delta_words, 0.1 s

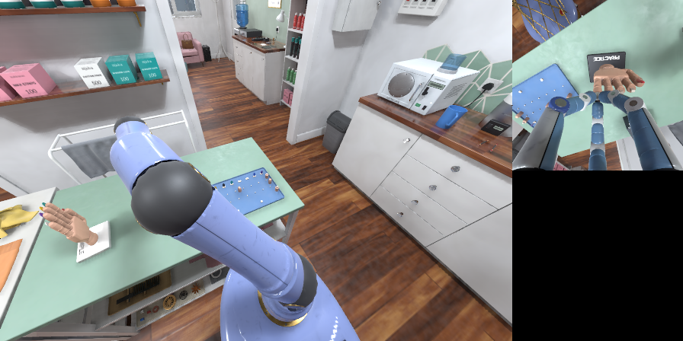R -316 497 375, 0 100 0, -85 0 52, 7, tips 0 -11 147, 10 5 147, -10 6 147. Base. Camera 731, 0 72 69, 100 0 0

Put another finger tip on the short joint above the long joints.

R up 6 close 1t500500500i500500500m500500500
